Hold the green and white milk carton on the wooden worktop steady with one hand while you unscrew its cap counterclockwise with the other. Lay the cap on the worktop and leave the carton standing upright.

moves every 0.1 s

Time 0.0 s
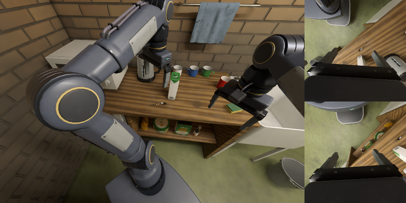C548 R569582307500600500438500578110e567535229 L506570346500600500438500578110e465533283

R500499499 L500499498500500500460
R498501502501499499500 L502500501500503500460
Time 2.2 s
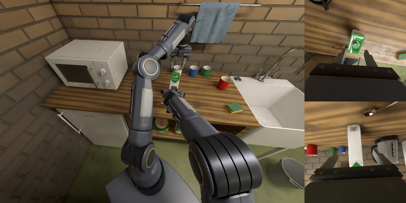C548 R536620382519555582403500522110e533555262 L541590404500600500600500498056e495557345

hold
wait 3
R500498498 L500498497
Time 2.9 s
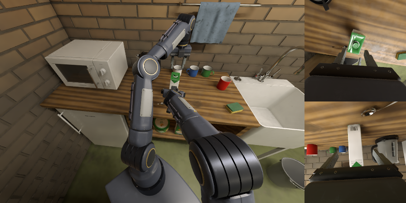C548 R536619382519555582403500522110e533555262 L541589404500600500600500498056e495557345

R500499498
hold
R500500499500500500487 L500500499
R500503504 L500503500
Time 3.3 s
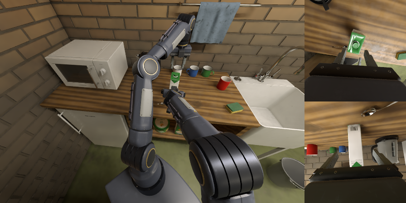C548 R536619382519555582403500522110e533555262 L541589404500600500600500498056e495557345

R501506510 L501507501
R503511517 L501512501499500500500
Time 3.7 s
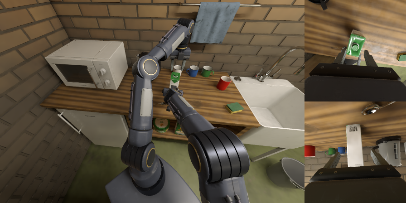C548 R537624389518555581402500522097e536562269 L541595405500600499600500498056e495558346

R505516525 L501518499
R504515523 L500517499
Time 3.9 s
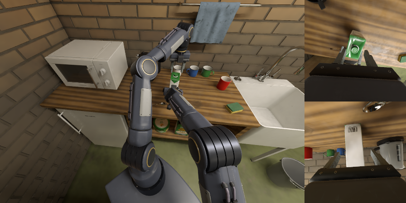C548 R539628395518555581402499522097e538568274 L542599405500600499600500498056e493558346

R503512519 L500514499
R503508513 L500509498
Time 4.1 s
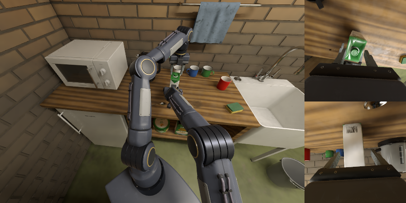C548 R539630399518555581402500522097e540573278 L542602405500600499600500498056e492558346

R502505507 L500505497
R500501502501500500500
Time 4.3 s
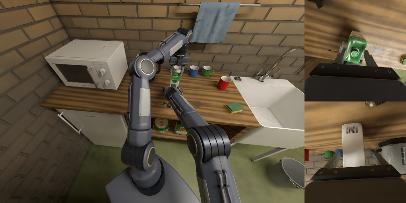C548 R540633402518555581402499522097e541576279 L542604405500600499600500498056e491558346

R500499499
hold
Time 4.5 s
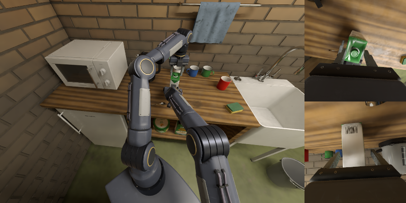C548 R540633402518555582402499522097e541577279 L542604405500600499600500498056e491558346

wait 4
R499499498
hold
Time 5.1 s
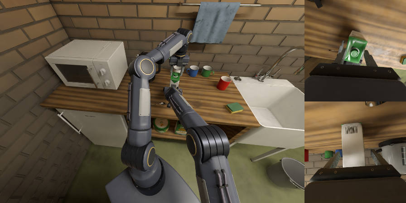C548 R540633402518555582402499522097e541576279 L542604405500600499600500498056e491558346

hold
R500499498500500500460 L499499498500500500460
R502499498500500500460 L498499496500500500460
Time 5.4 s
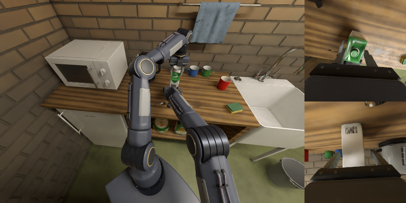C548 R540633402518555582402499522097e541576279 L542604405500600499600500498056e491558346

R503499498500500500460 L497498495500500500460
R502499498500500500465 L497498495
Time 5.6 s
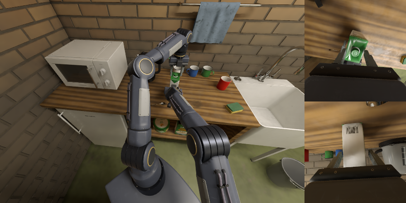C548 R540633402518555582402499522076e541576279 L541604404500600499600500498056e490557346

hold
L499499498500500500460
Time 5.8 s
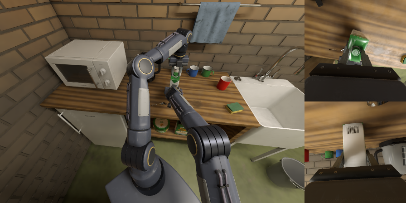C548 R541633402518555582402500522060e541576279 L541604403500600499600500498028e490557345

L499499499500500500472
hold
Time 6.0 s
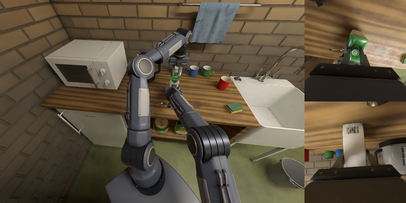C548 R541633402518555582402500522060e541576279 L541604403500600499600500498026e490557345

R500499498500500500493
hold
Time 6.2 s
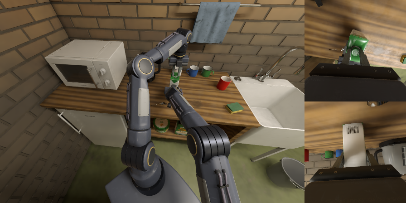C548 R541633402518555582402500522060e541576279 L541604404500600499600500498026e490557345

hold
L500499499501489501500
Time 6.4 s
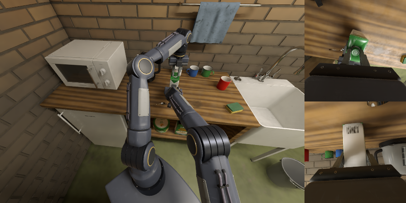C548 R541633402518555582402500522060e541576279 L541604404500600499600500498026e490557345

L500499499501476501500
L499498499500461500500
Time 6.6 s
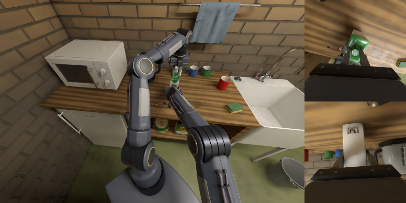C548 R541633402518555582402500521060e541576279 L541604404500600499600500508026e490556345

L499498499500449500500
L499498499501443500500
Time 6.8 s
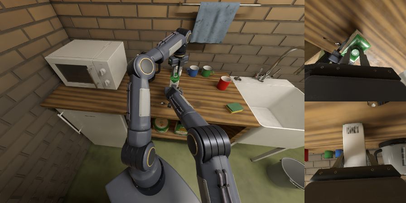C548 R540633402518555582402500521060e541576279 L541604404501600499587500549026e491556344

L499498498501444501500e502498498
L499498499500444501500
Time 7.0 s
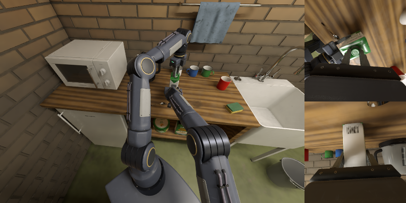C548 R540633402518555582402500521060e541576279 L541604404501600500560499580026e491555343

L499498499500444500500
L499498498501443500500
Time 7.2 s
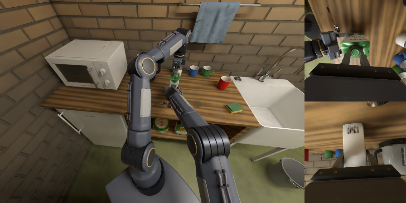C548 R540633402518555582402500521060e541576279 L541604404502600500533500594026e492554343

L498499498501443501500
L498499498500443501500
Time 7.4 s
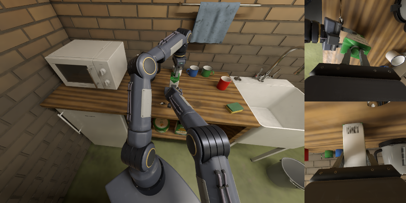C548 R540633402518554582402500521060e541576279 L542604404501600501482499598026e493553342

R501499499 L498499498500444501500
L498499498500445501500
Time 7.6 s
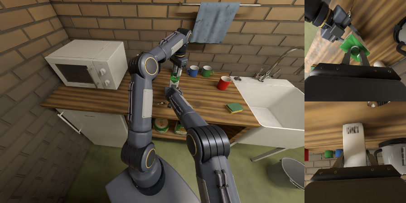C548 R540633402518554582402500521060e541576279 L541604404501600501453500588026e494552341

L498498497500443501500
L498498497500444501500
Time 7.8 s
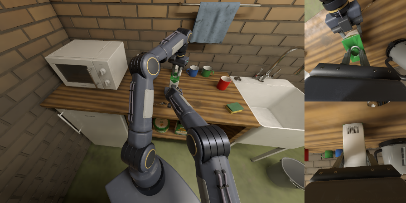C548 R540633402518555582402500521060e541576279 L541603404501600502415500553026e495552340

L499498497500443501500
L499498497500444501500
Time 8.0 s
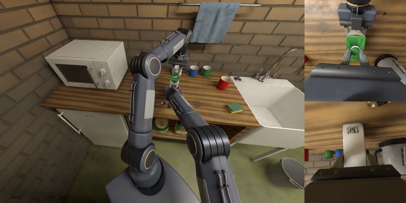C548 R540633402518555582402500521060e541576279 L541603404500600502401500515026e496551339

L499498497500443501500e505501500
L499498497500443500500
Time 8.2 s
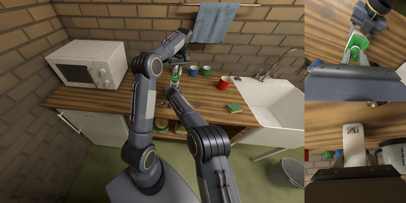C548 R540633402518555582402500521060e541576279 L541603405500600502401500483026e497551339

L499498497500443500500
L499497497500443501500
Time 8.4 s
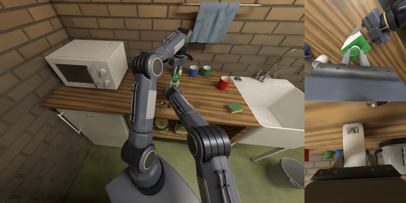C548 R541633402518555582402500522060e541576279 L541603405500600501417500444026e498550338

L500497498500444501500
L500496497500443500500
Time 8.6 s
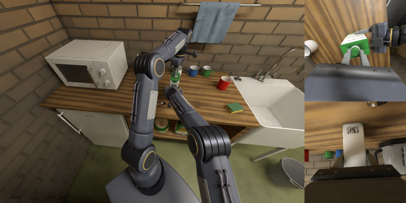C548 R541633402518556581402500522060e541576279 L541603405499600500457500410026e500550337

L500495497500444500500
L500495497500444500500
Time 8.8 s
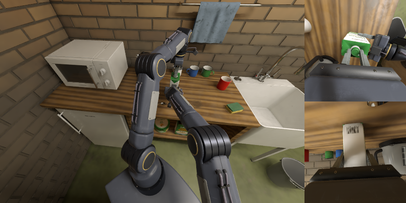C548 R541633402518555581402500522060e541576279 L541603404499600500496500400026e501550337

R500499498501500500500 L500495498501448500500
L500498498500468501500
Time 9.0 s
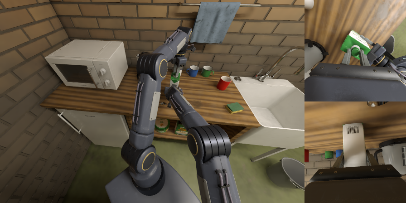C548 R541633402518555581402500522060e541576279 L541602404499600500527500404026e502549336

L501499498500488500500
hold
